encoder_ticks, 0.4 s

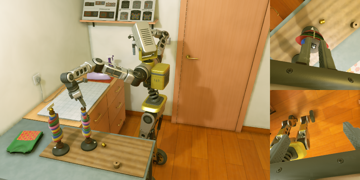R joints 1 118 36 120 -47 103 -136, 272 -297 1256, 0 0 -100, 0 -100 0, 110. L joints 119 26 86 64 48 107 133, 239 607 1191, -23 -24 -94, -73 69 1, 17. Torso joints 481. Base. Camera -535 1504 1894, 37 -80 -47, -91 -41 -2
2058,3388,2459,3411,1519,3224,504,110,3403,2341,3029,2772,2596,3264,3562,17,481,0,0,2048

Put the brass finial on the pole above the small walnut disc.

2058,3388,2459,3411,1519,3224,504,110,3401,2341,3029,2772,2595,3264,3559,11,481,0,0,2048
